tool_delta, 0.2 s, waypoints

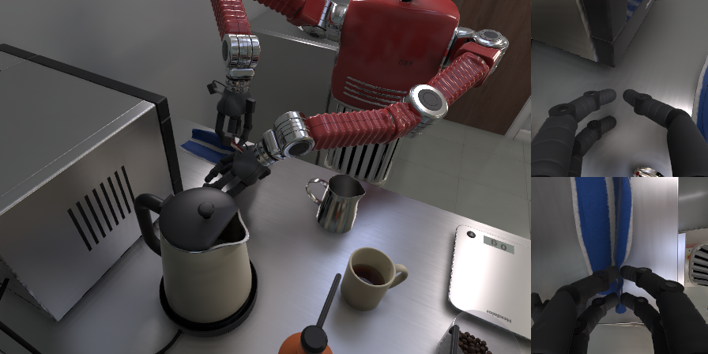R -64 562 719, -9 99 -14, 56 17 81, 0, tips 18 -6 147, 18 8 147, -18 7 147, -18 -7 148. L -97 581 572, -73 68 1, 5 4 100, 7, tips 18 11 146, 18 -12 146, -18 -11 147, -18 74 146. Camera 609, 3 69 72, 100 -4 0

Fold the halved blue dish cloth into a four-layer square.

R500493505t500536473i500451458m500453459r500548458 L498500502500500501499t500500500i500499500m500499500r500499501
